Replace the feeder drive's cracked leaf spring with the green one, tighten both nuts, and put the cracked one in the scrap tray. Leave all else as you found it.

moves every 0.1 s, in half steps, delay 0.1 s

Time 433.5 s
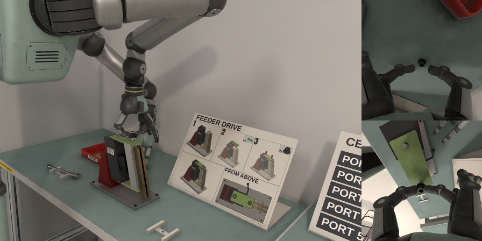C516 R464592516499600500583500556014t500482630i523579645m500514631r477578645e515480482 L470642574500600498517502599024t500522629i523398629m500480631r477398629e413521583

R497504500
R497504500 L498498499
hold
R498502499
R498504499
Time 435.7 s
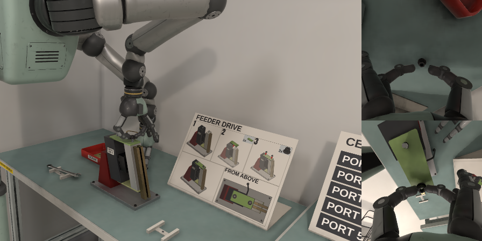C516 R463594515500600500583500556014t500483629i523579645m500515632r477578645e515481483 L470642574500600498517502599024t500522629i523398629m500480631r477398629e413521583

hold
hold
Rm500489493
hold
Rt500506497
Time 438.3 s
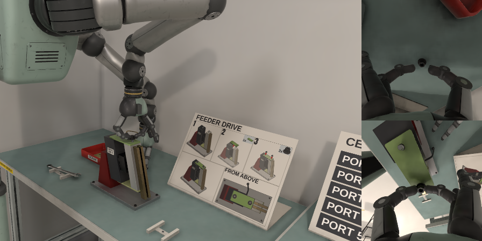C516 R463594515500600500589500545014t500482630i523579645m500514630r477578645e515482482 L470642574500600498517502599024t500522629i523398629m500480631r477398629e413521583

R498500496501552498500
R497500498500554500500
R497500498500556500500
R497500498500552500500
R497500498500550500500
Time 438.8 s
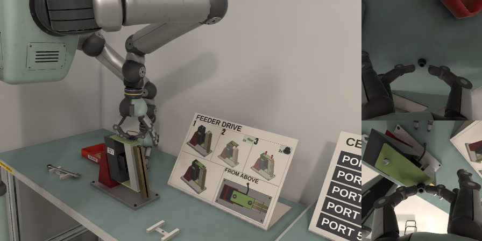C516 R464594515500600500600500499014t500483630i523579645m500514631r477578645e516485481 L470642574500600498517502599024t500522629i523398629m500480631r477398629e413521583

R497502498500544500500
R497502498500534500500
R497500498500522500500
hold
R497502498
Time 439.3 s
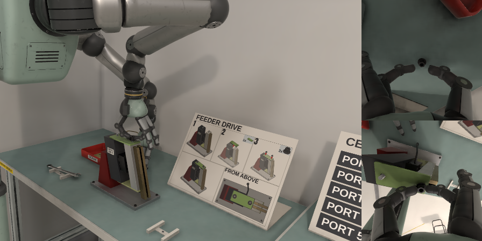C516 R464595515500600500593500463014t500483630i523579645m500514631r477578645e517487480 L470642574500600498517502599024t500522629i523398629m500480631r477398629e413521583

hold
R497500498
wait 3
R497500498501510498500
R497500498501528498500
R497500498500548500500
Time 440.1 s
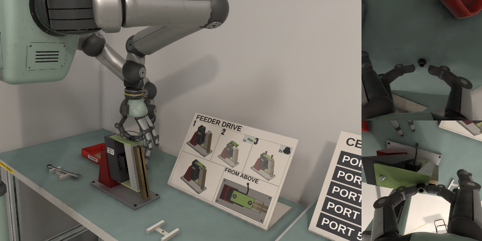C516 R464595515500600500591500459014t500483629i523579645m500514631r477578645e517487480 L470642574500600498517502599024t500522629i523398629m500480631r477398629e413521583

R497500498500566500500
R497500498500576500500
R497500498500580500500
R497500498500584500500
R497500498500582500500m500489495
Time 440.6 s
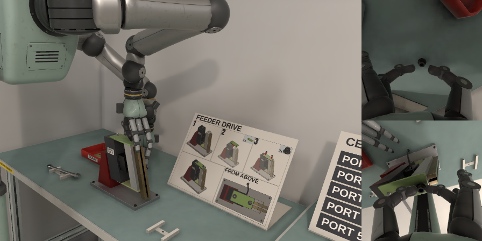C516 R463595515500600500551500414014t500482630i523579645m500514631r477578645e518491479 L470642574500600498517502599024t500522629i523398629m500480631r477398629e413521583

R497500498500580500500
R497500498500582500500
R497502498500582500500
R497500498500582500500
R497500498500582500500
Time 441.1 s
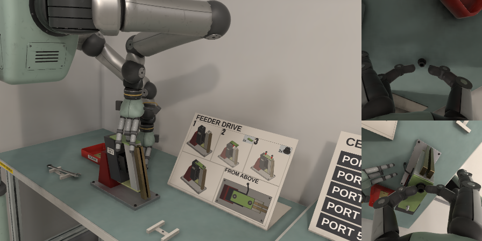C516 R463595515500600500476500403014t500482630i523579645m500514631r477578645e518495477 L470642574500600498517502599024t500522629i523398629m500480631r477398629e413521583

R498500499500580500500
R498502499500582500500t500507496m500491495
R498500499500582500500
R498500499500574500500t500506496
R497500498500560500500
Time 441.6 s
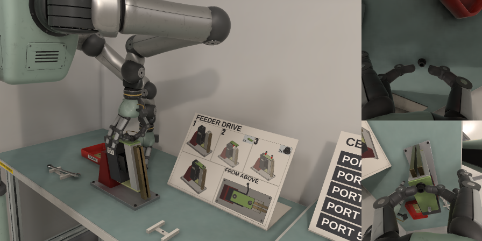C516 R463595515500600500415500447014t500482630i523579645m500514631r477578645e519498476 L470642574500600498517502599024t500522629i523398629m500480631r477398629e413521583

R498500496500538500500
R498500496500518500500
hold
hold
R498502496
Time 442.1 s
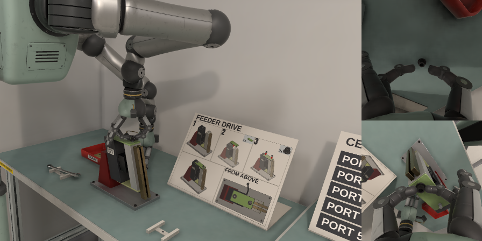C516 R463595515500600500403500476014t500482629i523579645m500513631r477578645e519500476 L470642574500600498517502599024t500522629i523398629m500480631r477398629e413521583

hold
hold
R498498499500500500500t500508496
hold
Rm500491495
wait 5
Rt500506497m500493497
Rt500502499m500498499
Rt500499500m500501500
hold
Rt500498500m500502500
Rt500498500i500502499m500502500r500502499
Rt500497500i500512493m500505500r500513493
Rt500498500i500517489m500504500r500516491
Rt500499500i500517489r500518488
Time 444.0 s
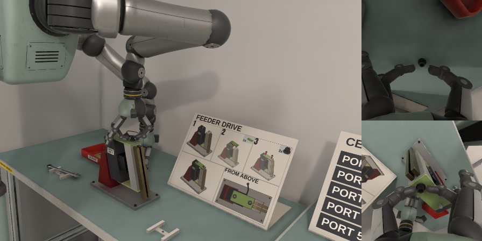C516 R463595515500600500403500476020t500480629i523585642m500517631r477584642e519500476 L470642574500600498517502599024t500522629i523398629m500480631r477398629e413521583

Ri500513491r500513491
R498498499500494500500i500508494r500509493
R497500498500472500500i500504496r500505496e497466513
R497500498498448499500i500502498r500502498e492440524 Le502502497
R498498499498424499500i500502498r500502498e492452517
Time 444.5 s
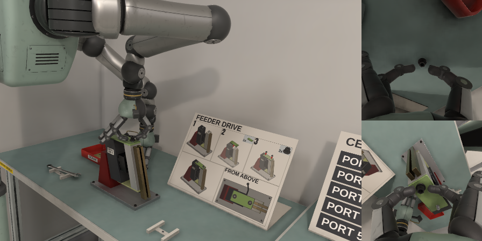C516 R463596515500600500407500462022t500479629i523600631m500519631r477600631e518497477 L470642574500600498517502599024t500522629i523398629m500480631r477398629e413522583

R497496500500408500500i500504496r500503497 Le505498491
R498500496500400500500i500504496
R500498500500400500500
R500502497500400500500i500503498r500504497e501504498
R500498500500396500500 Le502502497
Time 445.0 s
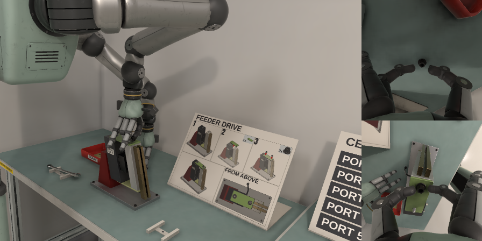C516 R463595515500600500470500405022t500479629i523600632m500519631r477600632e517489481 L470642574500600498517502599024t500522629i523398629m500480631r477398629e413521583

R498500499500396500500i500503497
R496500499500398500500i500501499r500501499
R497496500500400500500
R497498498500396500500e496482505
R498498499500398500500
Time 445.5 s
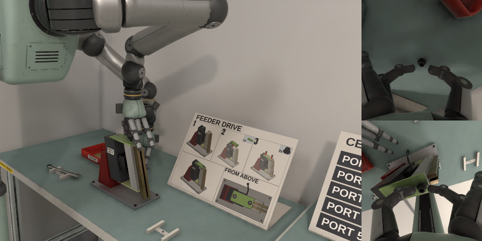C516 R463595515500600500561500421022t500479629i523602629m500519631r477603629e516487481 L470642574500600498517502599024t500522629i523398629m500480631r477398629e413521583

R498500499500398500500
R500498500500398500500
R498498499500398500500e495482506
R498500499500400500500
R498500499500404500500
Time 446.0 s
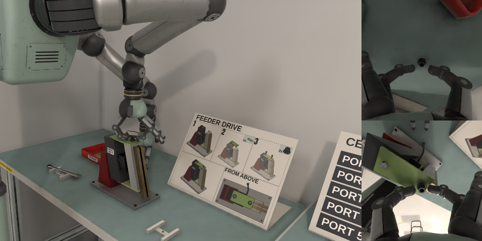C516 R463595515500600500600500506022t500479629i523602629m500519631r477603629e515483483 L470642574500600498517502599024t500522629i523398629m500480631r477398629e413521583

R498498499500420500500
R497498500500442500500
R497498500500470500500
R498498499
hold
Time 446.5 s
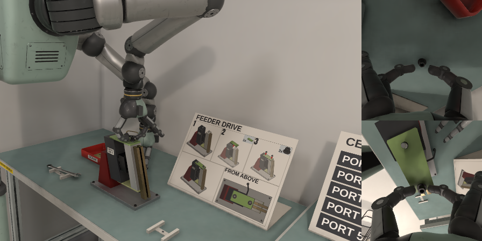C516 R463595515500600500582500557022t500479629i523602629m500519631r477603629e514480484 L470642574500600498517502599024t500522629i523398629m500480631r477398629e413521583

R498498499500500500500
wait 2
Rt500502500m500498500
Rt500505500m500495500
Rm500495500
Rt500504500m500495500
Rt500504500m500499500
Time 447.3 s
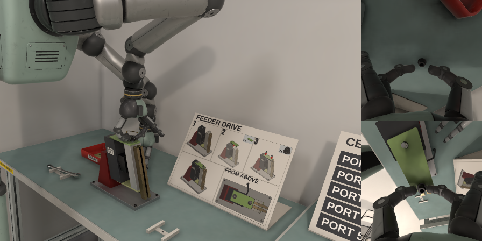C516 R463595515500600500582500557016t500482629i523602629m500516631r477603629e514480484 L470642574500600498517502599024t500522629i523398629m500480631r477398629e413521583

R497500498t500501499m500496498r500499501
R497500498500506500500t500502498i500497503m500494497r500496503
R498500499500526500500i500495504m500492497r500495504
R498500499500550500500t500503498r500495504e502506497
R497500498500574500500m500492497r500495504
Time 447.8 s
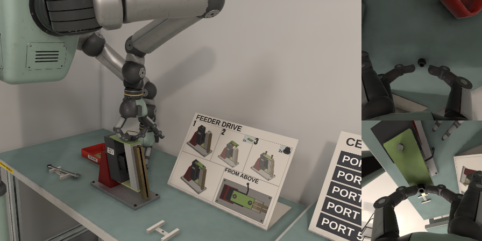C516 R464595515500600500589500545014t500483629i523599632m500515631r477599632e514480484 L470642574500600498517502599024t500522629i523398629m500480631r477398629e413521583

R495500496500592500500t500505497i500495504m500492496r500495504
R495500496500600500500i500494505m500491496r500494504
R495500496500602500500i500493505m500490495r500493505e505514494
R495500496500602500500t500506497m500489495r500493504
R494502495500602500500t500507496m500489494r500494504
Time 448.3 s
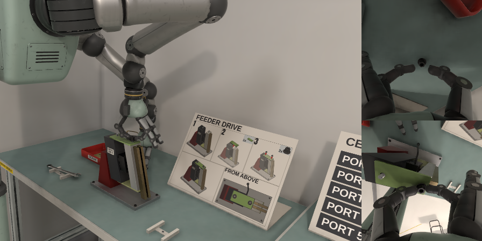C516 R464595515500600500591500459014t500483629i523591638m500515631r477591638e516484482 L470642574500600498517502599024t500522629i523398629m500480631r477398629e413521583

R492502497500602500500i500496502m500488494r500494504
R494500498500602500500i500494503m500487493r500494503e502516497
R494500498500602500500t500508495i500493504r500494503
R494500498500602500500i500493504r500495503
R494500498500600500500i500494503r500496502
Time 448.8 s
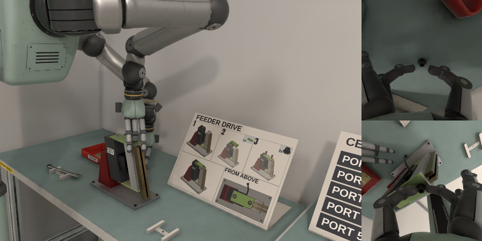C516 R463595515500600500519500402014t500483629i523584642m500515631r477582643e517488480 L470642574500600498517502599024t500522629i523398629m500480631r477398629e413521583

R494502498500602500500i500495502r500496502e501514498
R494502498500602500500
R494500498500600500500t500508496i500498501
R494500498500602500500
R497502498500598500500e502514497
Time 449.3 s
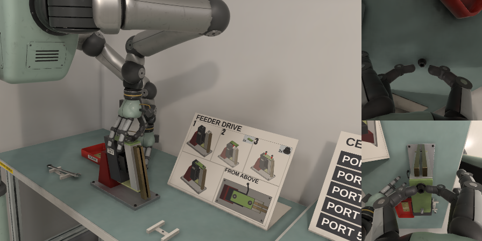C516 R463595515500600500431500428014t500482629i523578645m500514631r477578645e518492479 L470642574500600498517502599024t500522629i523398629m500480631r477398629e413521583

R497500498500580500500
R497500498500560500500
R497500498499532502500
hold
Rt500508496m500489494
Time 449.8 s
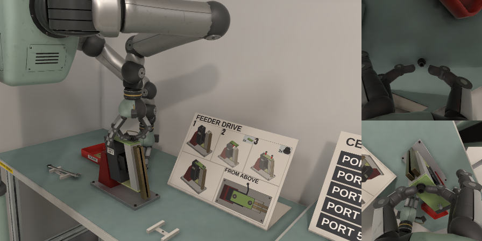C516 R463595515500600500403500475014t500482629i523578645m500514631r477578645e518495478 L470642574500600498517502599024t500522629i523398629m500480631r477398629e413522583

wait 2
Rt500505497m500492496
Rt500502499m500498499
Rt500499500m500501500
hold
Rt500499500m500502500
Rt500498500m500502500
Rt500496500m500504500
Rt500496500
Rt500498500i500507497m500503500r500507497
Rt500501500i500515492r500514492
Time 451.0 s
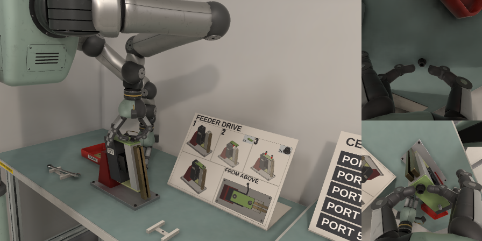C516 R463595515499600500403499475022t500478629i523578645m500518631r477578645e518495478 L470642574500600498517502599024t500522629i523398629m500480631r477398629e413522583

R498500499501496498500t500501500i500519488r500514492
R498500499501474498500i500516489r500513491
R498498499500450500500i500511491r500512491
R497498500500424500500i500507494r500510492e498486506
R498498499500408500500
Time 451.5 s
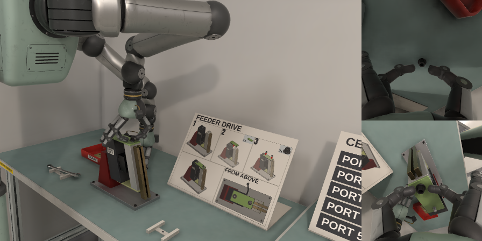C516 R463595515500600500413500450023t500479629i523599632m500519631r477597633e518494478 L470642574500600498517502599024t500522629i523398629m500480631r477398629e413522583

R498498499500402500500i500503498
R498500499500398500500
R497500500501398498500r500501499e497484508
R497498500500398500500
R497498500500398500500
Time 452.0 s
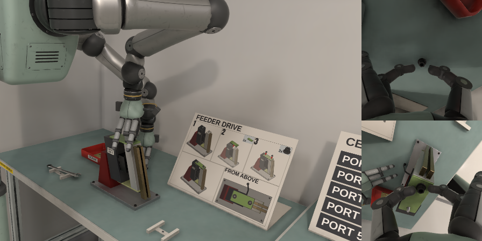C516 R463596515500600500490500401023t500479629i523603629m500519631r477602629e517490480 L470642574500600498517502599024t500522629i523398629m500480631r477398629e413521583

R498498499500400500500
R498496496500398500500
R498498496500398500500e496480505
R498498499500398500500
R498498499500398500500
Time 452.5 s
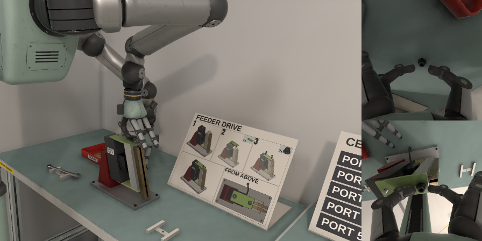C516 R463595515500600500575500434023t500479629i523603629m500519631r477602629e516486481 L470642574500600498517502599024t500522629i523398629m500480631r477398629e413521583

R500498500500398500500
R500500500500398500500e495484506
R499500502500398500500
R497498500500404500500
R498498499500418500500
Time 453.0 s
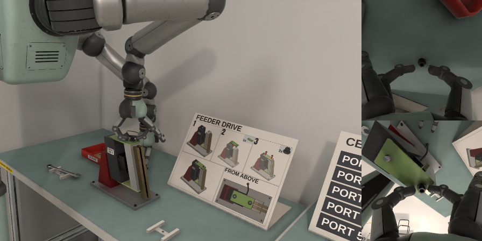C516 R463596515500600500597500523023t500479629i523603629m500519631r477602629e515482483 L470642574500600498517502599024t500522629i523398629m500480631r477398629e413521583

R497498498500442500500
R497498498500470500500
R498498499500490500500
hold
hold
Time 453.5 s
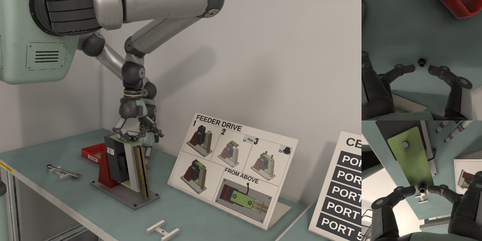C516 R463595515500600500582500557023t500479629i523603629m500519631r477602629e514480484 L470642574500600498517502599024t500522629i523398629m500480631r477398629e413521583

Rt500502500m500498500
Rt500505500m500495500
Rm500495500
Rt500504500m500495500
Rt500504500m500500499
Rt500499500m500498499
Rt500501498i500499501m500494497r500498502
Rt500501498i500497503m500493497r500497503
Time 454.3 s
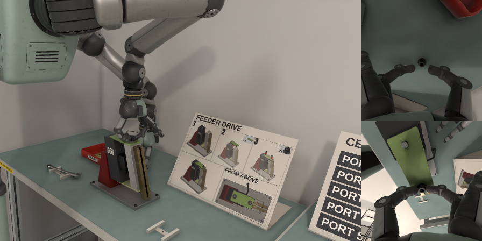C516 R463595515500600500582500557015t500483629i523603629m500516631r477602629e514480484 L470642574500600498517502599024t500522629i523398629m500480631r477398629e413521583

R497500498500506500500t500502498i500496503r500497503
R495500496500526500500t500503498i500496503m500493497r500495504
R495498496500550500500i500497503m500492497r500494505e502504497
R495498496500576500500t500504498i500494504m500491496r500494505
R495500496500594500500i500494505m500490496r500494505
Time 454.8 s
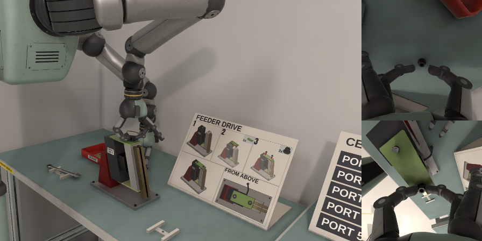C516 R463595515500600500594500533015t500483629i523598633m500515631r477596634e514481484 L470642574500600498517502599024t500522629i523398629m500480631r477398629e413521583

R495500496500600500500t500505498m500489495
R495500496500602500500t500505497i500494504m500489494r500498501e506516492
R495500496500602500500t500506497i500498501m500488494
R498500496500602500500i500499501m500487493
R498500496500604500500t500507496i500497502r500496503
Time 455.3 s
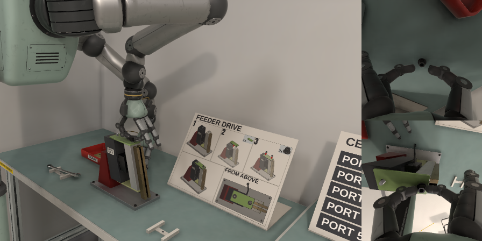C516 R463595515500600500582500443014t500483629i523590639m500515631r477592638e516485482 L470642574500600498517502599024t500522629i523398629m500480631r477398629e413522583

R498500496501604498500m500486492r500493504e504514495
R498500496500600500500t500508495i500498501m500486492
R497502498500600500500i500497501
R497502498498602499500i500497502r500495503
R498502499498604499500t500508496i500495503m500487493r500494503e501514498
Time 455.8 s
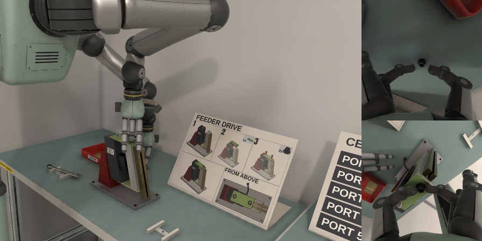C516 R463595515500600500501500400014t500482629i523587641m500514630r477585642e517489479 L470642574500600498517502599024t500522629i523398629m500480631r477398629e413521583

R498502499500602500500i500494503
R500502497500604500500i500497501
R500500497500602500500e502514494
R500500497500598500500i500497501r500498501 Le503504500
R500500497500582500500
